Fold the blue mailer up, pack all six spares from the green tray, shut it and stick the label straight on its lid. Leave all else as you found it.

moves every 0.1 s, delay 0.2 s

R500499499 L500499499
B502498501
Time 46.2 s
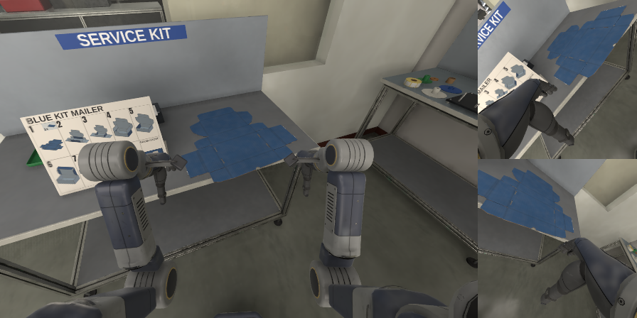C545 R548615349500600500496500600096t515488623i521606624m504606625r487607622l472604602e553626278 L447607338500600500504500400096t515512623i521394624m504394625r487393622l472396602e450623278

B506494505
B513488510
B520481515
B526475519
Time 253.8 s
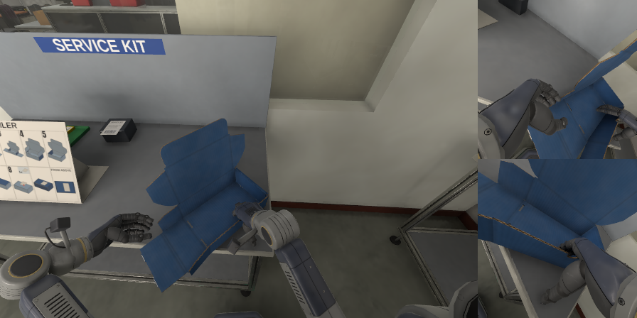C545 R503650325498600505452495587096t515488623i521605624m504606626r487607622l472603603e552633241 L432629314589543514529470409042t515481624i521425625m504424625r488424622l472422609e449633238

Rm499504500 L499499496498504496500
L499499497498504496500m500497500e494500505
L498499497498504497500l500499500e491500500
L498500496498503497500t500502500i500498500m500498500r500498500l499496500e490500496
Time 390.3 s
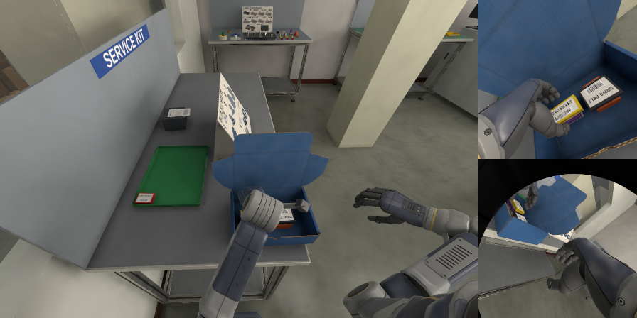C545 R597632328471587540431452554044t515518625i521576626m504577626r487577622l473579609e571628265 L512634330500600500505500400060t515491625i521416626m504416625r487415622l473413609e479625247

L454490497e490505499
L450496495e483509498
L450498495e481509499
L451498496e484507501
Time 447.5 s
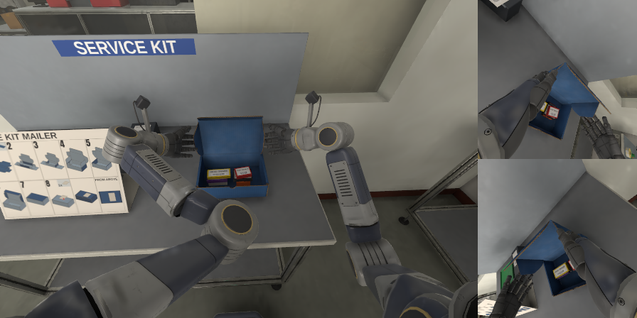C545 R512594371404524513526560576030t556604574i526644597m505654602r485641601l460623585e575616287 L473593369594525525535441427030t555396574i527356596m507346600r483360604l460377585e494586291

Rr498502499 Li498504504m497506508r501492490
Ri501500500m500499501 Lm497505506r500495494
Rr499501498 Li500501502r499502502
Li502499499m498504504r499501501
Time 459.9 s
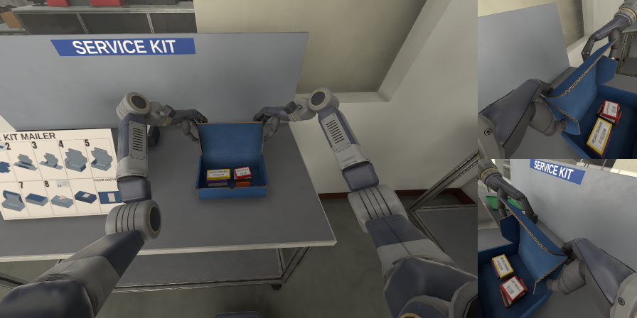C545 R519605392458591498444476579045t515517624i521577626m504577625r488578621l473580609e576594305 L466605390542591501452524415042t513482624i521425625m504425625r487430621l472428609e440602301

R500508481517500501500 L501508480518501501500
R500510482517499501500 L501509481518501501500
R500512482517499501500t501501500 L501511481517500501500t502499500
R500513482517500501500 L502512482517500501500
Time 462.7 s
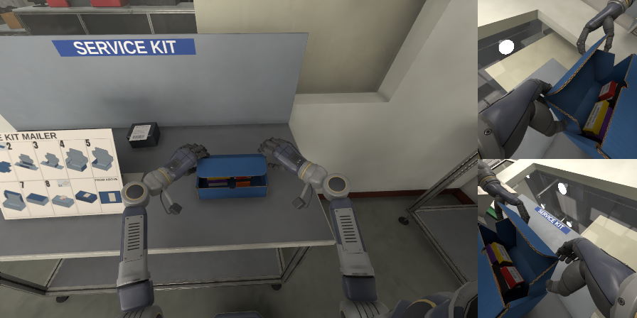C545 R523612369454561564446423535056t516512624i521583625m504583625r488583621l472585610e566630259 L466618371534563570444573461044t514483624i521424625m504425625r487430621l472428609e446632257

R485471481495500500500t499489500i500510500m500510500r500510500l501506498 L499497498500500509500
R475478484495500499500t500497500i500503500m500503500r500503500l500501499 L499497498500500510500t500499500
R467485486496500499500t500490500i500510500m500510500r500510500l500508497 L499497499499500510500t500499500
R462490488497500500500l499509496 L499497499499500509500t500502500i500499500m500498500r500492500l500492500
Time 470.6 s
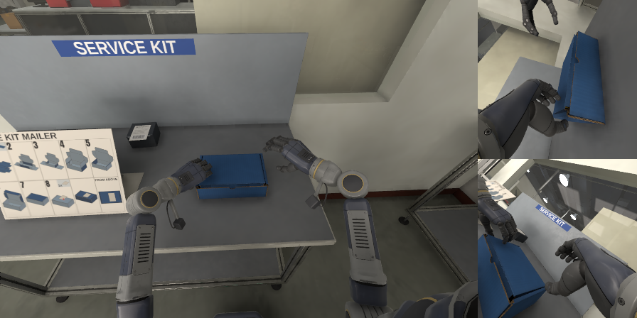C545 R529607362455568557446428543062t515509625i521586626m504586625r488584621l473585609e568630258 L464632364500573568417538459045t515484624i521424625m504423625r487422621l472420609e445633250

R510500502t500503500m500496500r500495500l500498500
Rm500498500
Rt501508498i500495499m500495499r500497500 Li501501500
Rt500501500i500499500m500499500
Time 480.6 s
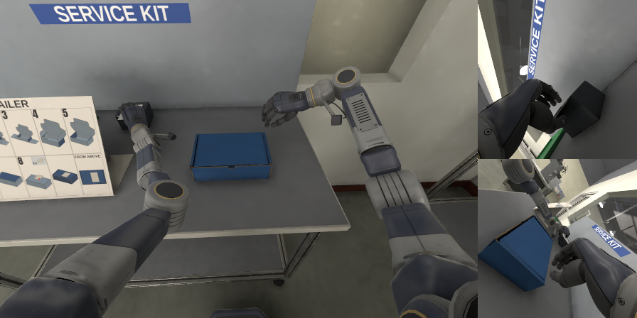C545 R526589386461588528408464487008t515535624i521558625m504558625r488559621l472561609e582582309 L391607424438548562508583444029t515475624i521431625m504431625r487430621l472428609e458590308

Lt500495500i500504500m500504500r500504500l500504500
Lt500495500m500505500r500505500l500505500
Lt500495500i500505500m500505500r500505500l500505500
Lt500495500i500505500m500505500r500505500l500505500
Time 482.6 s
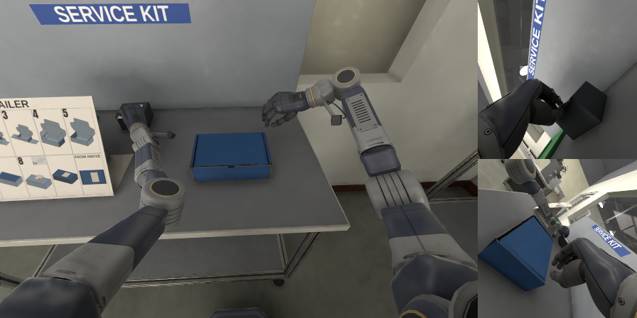C545 R526589386461588528408464487008t515535624i521558625m504558625r488559621l472561609e581582309 L390606425438547562507583445000t515458623i521443626m503447625r487450622l472448609e456589309

L500500499
L499498499
L499496500
L499495500
L500494500t500496499i499504499m501503499r500501499
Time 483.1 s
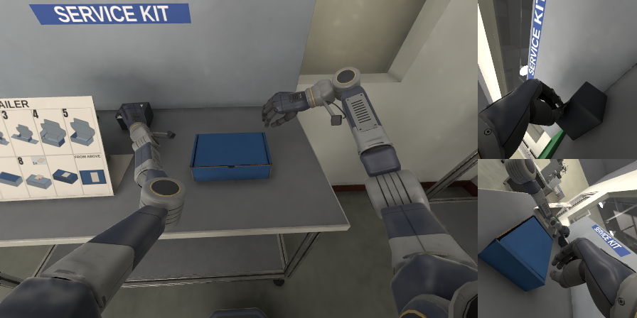C545 R526589386461588528408464487008t515535624i521558625m504558625r488559621l472561609e581582309 L390606425438547562507583444000t515458623i521444625m503447625r487450622l472448609e456589309

L500493500
L500493499m501502499r501502499
L500493499t500495498m500501499
L500493499r501501500
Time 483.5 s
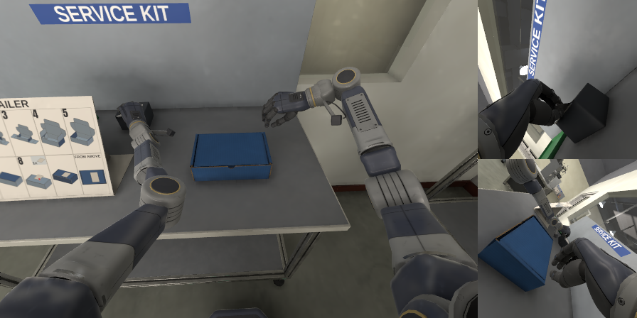C545 R526590386461588528408464487008t515535624i521558625m504558625r488559621l472561609e581582309 L390604425438548562508583444000t515459624i521445625m504448625r487450621l472448609e457588309

L499494499
L499494499t500494498i500504498l501501500
L499493499
L499493499
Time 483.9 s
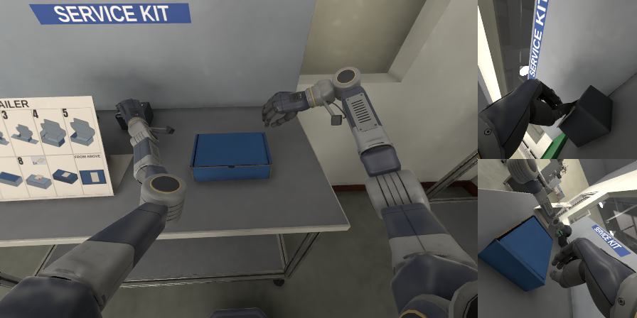C545 R526589386461588528408464487008t515535624i521558625m504558625r488559621l472561609e581582309 L390601426438548562508583444000t515459624i521445625m504448624r488450622l472448609e457587310

L499493499
L500493499
L500493499m500503499
L500494500
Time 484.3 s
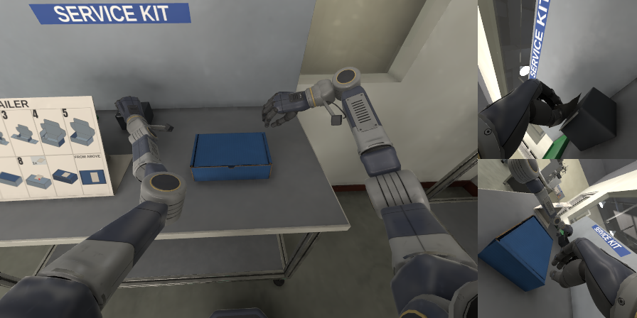C545 R526589386461588528408464487008t515535624i521558625m504558625r488559621l472561609e582582309 L389598426438548562508583444000t515458624i521446625m504448625r488451621l473449609e457586310

L500494500
L499494499
L499493499
L500493499
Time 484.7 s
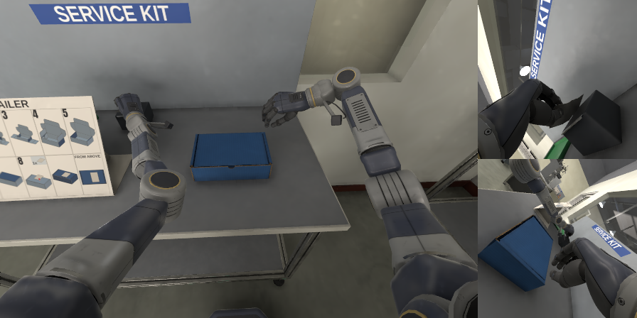C545 R526590386461588528408464487008t515535624i521558625m504558625r488559621l472561609e581582309 L390596427438548562508583444000t515458624i521446625m504448625r488451621l473449609e457584310

L500494499
L500494500
L499494500
L499494499
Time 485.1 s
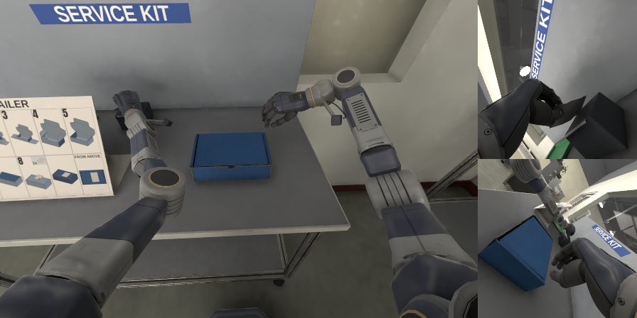C545 R526589386461588528408464487008t515535624i521558625m504558625r488559621l472561609e581582309 L389593427438548562508583444000t515458624i521446625m504448625r488451621l473449609e458583311

hold
L500498499
hold
hold
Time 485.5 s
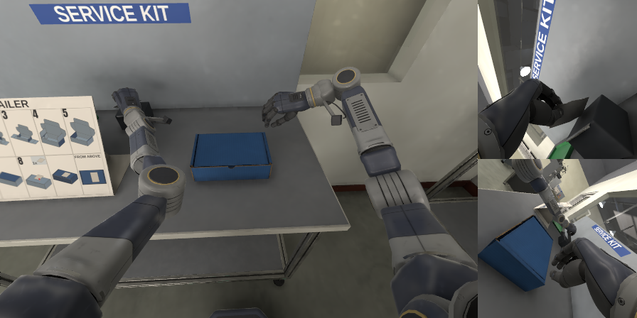C545 R526589386461588528408464487008t515535624i521558625m504558625r488559621l472561609e581582309 L389592428438548562508583444000t515458624i521446625m504448625r488451621l473449609e457581311

hold
R500496498e498495501 L500496498e498494501
R500489498e498488501 L500489498e498487501
R500482498e498481501 L500481497e498480501
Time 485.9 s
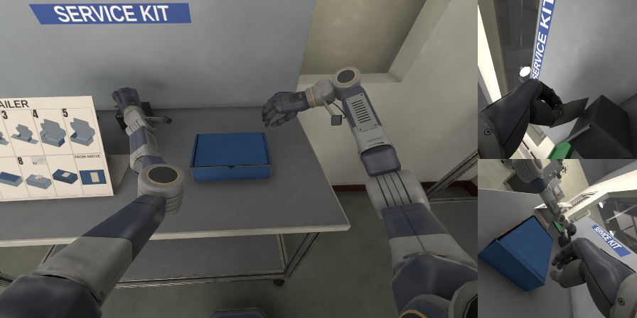C545 R526590386461588528408464487008t515535624i521558625m504558625r488559621l472561609e581582309 L389591428438548562508583444000t515458624i521446625m504448625r488451621l473449609e457581311

R500476498e498476502 L499476497e498476501
R499472498e498473503 L500472498e498475501
R499472499e498473503 L500472498e499475501
R499475499e498475502 L500476498e498476501
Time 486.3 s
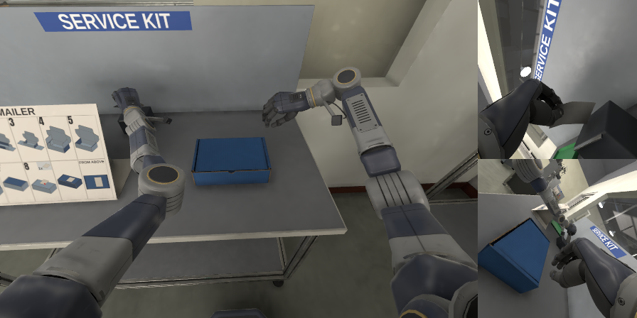C545 R526589385461588528408464486008t515535624i521558625m504558625r488559621l472561609e581582309 L389591428438548562508583444000t515458624i521446625m504448625r488451621l473449609e458581311

R500478499e498477502 L500478498e497477501
R500478499e498477501 L500478498e497477501
R500478498e498477501 L499478498e497476501
R499479498e499477501 L499480498e497477501
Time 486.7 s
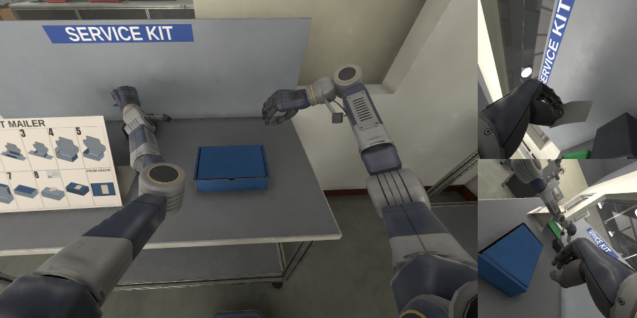C545 R526588386461588528408464486008t515535624i521558625m504558625r488559621l472561609e581581309 L389590428438548562508583444000t515458624i521446625m504448625r488451621l473449609e458581312

R500484498e499480500 L500484498e496480501
R500491499e498488501 L500491498e496487500
Le497495501
hold
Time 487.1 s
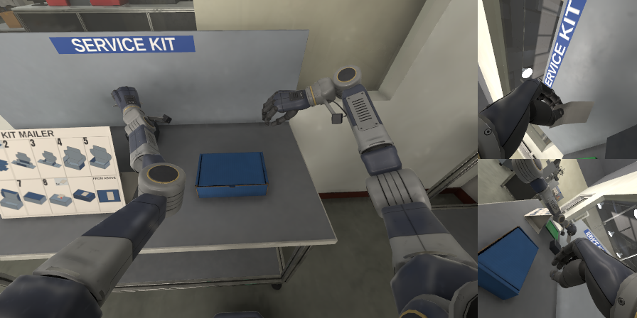C545 R526589386461588528408464486008t515535624i521558625m504558625r488559621l472561609e582582309 L389591428438548562508583444000t515458624i521446625m504448625r488451621l473449609e458581312

hold
hold
L501499496
R500499498 L508500492
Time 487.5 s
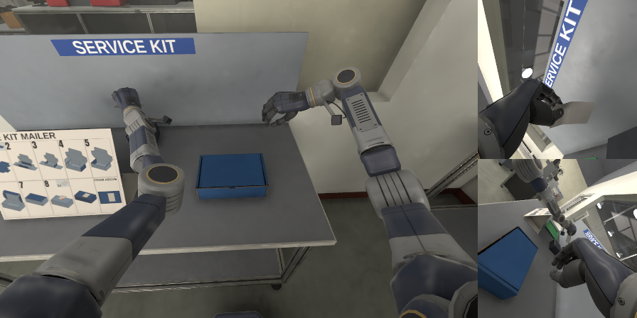C545 R526589386461588528408464487008t515535624i521558625m504558625r488559621l472561609e581582309 L389591428438548562508583444000t515458624i521446625m504448625r488451621l473449609e457581311

L517501487500501501500
L526501482500501502500
L531501478500501503500
L535501475499502503500
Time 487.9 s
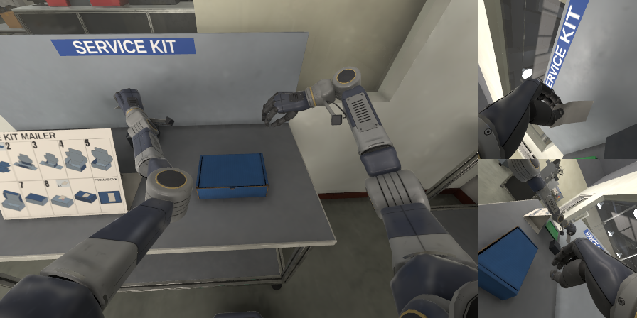C545 R526589386461588528408464487008t515535624i521558625m504558625r488559621l472561609e582582309 L393592425438547563507583444000t515458624i521446625m504448625r488451621l473449609e463584309

L537502474499502503500t499493498i500504499
L539503474499501503500t499492497i500505498
L540504474499501503500m500504498
L540505476499502503500
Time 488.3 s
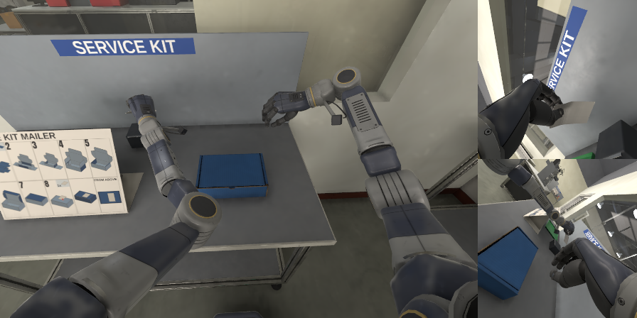C545 R526589386461588528408464487008t515535624i521558625m504558625r488559621l472561609e581582309 L408592415438545564501582443000t515458624i521446625m504448625r488451621l473449609e477594299

L540506478499502503500t500492497
L540506479499501503500
L540505478499501504500
L541505478499502504500
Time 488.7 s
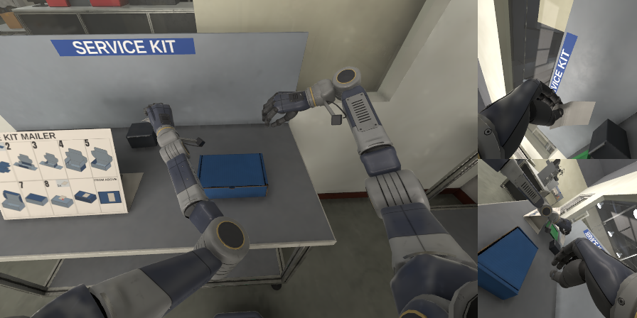C545 R526589386461588528408464487008t515535624i521558625m504558625r488559621l472561609e581582309 L426594405438543566496582443000t514458623i521446624m503448625r488451621l473449609e491597286

L541505479499502504500e524488475
L540505479499502503500e522485476
L539505479499502503500
L539505479499502504500
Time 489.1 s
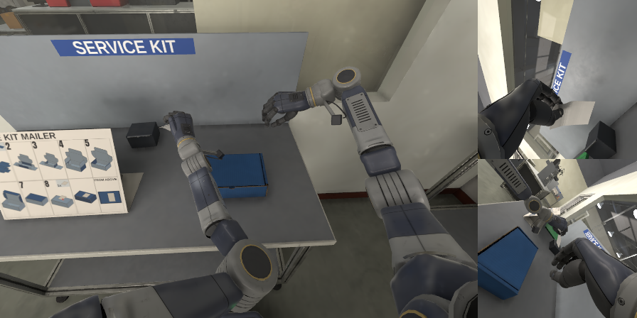C545 R526589386461588528408464487008t515535624i521558625m504558625r488559621l472561609e581582309 L445597396437539567489581442000t514458623i521446624m503448625r488451621l473449609e502594274

L539505479499502504500
L539505480499502503500
L538506481499502503500
L536507484499501503500t499494498i500504499
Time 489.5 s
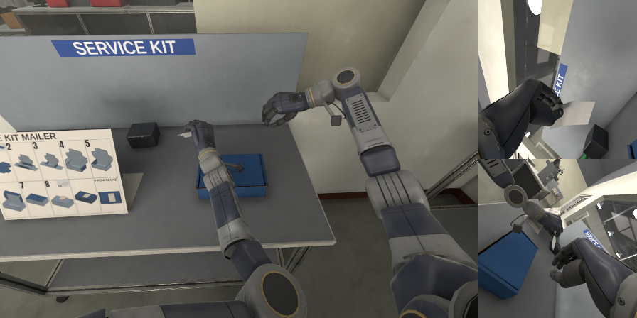C545 R526590386461588528408464487008t515535624i521558625m504558625r488559621l472561609e581582309 L463599387437537569482579442000t514458623i521446624m503448625r488451621l473449609e510589262

L533507486499501502500t500495499i500503500m501503499
L529507488500501501500
L525508489500501501500
L524508490499501501500
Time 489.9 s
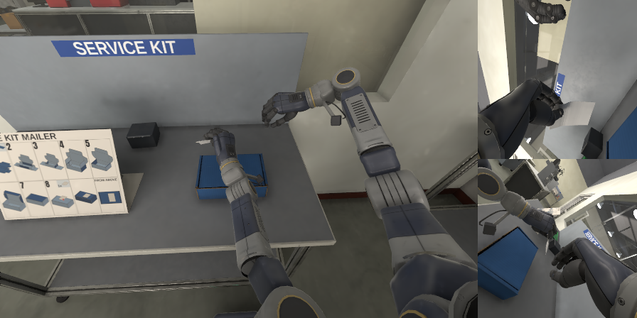C545 R526590386461588528408464487008t515535624i521558625m504558625r488559621l472561609e581582309 L479602380437535570478578441000t514458624i521446625m504448625r488451621l473449609e514584253

L525507490499501501500e504491497
L524507491500501501500
L523508491500501501500
L522507491500500501500
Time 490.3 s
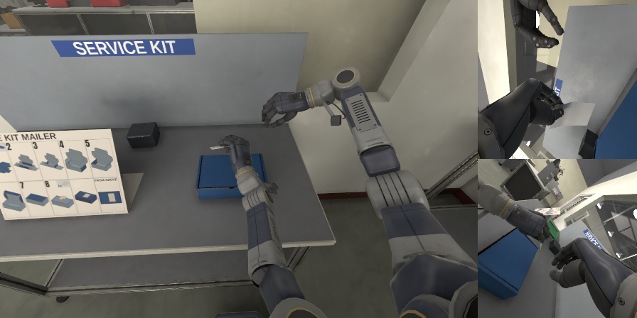C545 R526590386461588528408464487008t515535624i521558625m504558625r488559621l472561609e581582309 L491606375438534570475577441000t515459624i521446625m504448625r488451621l473449609e516581250

L520506492500500501500
L515505494
L511504496
L505502497
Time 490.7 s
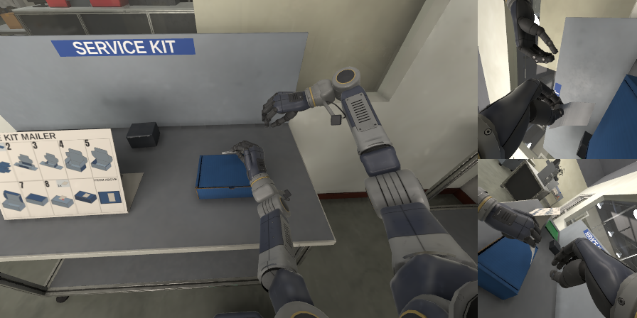C545 R526589386461588528408464487008t515535624i521558625m504558625r488559621l472561609e581582309 L501609372438533571474577441000t515459624i521446625m504448625r488451621l473449609e516580248

hold
L499499499500501500500
hold
hold
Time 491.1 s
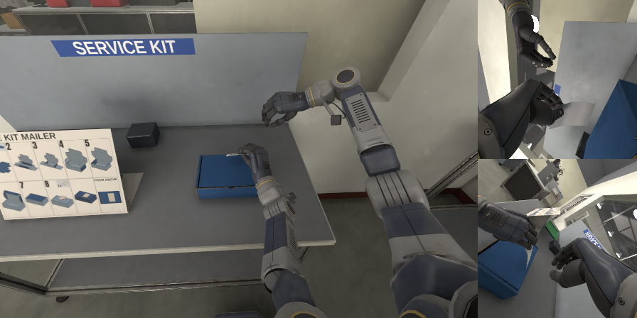C545 R526589386461588528408464487008t515535624i521558625m504558625r488559621l472561609e581582309 L504610371437533571474576441000t515459624i521446625m504448625r488451621l473449609e516580248

hold
hold
L498499499
L498499500
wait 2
